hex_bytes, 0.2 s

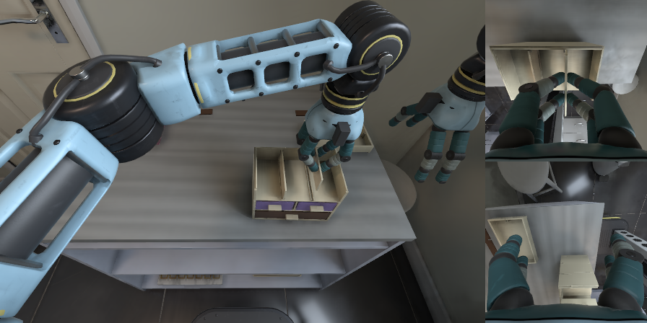R 342 348 299, 0 100 0, -5 0 -100, 112, tips 19 -71 129, 19 71 129, -19 71 129, -19 -71 129. L 143 351 273, 0 100 -1, 100 0 -4, 0, tips 18 6 131, 19 -7 131, -19 -7 131, -19 6 131. Base. Head 0 53. Camera 526, 0 80 60, 100 0 0

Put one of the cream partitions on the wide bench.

8008008008008008000008008008008008008008008008008008008008028027C8800800800FFF800800800800800800800800800800800800800800800800800
